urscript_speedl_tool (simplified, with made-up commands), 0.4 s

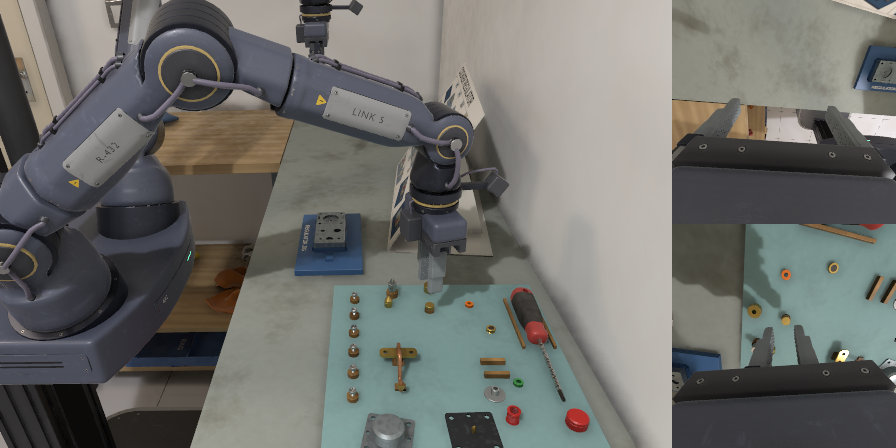R 124 432 628, 0 100 0, 24 0 -97, 26. L -47 249 1177, 0 100 0, -2 0 -100, 110. Base. Camera 1350, -2 47 88, 100 4 0

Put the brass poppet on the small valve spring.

right: speedl(in_tool([0.000, 0.005, 0.025, 0.00, 0.00, 0.00]), a=5)
right: rq_move(196)
left: speedl(in_tool([-0.001, -0.001, 0.000, 0.00, 0.00, 0.00]), a=5)
left: rq_move(0)
set_base([0.000, 0.000, 0.000])
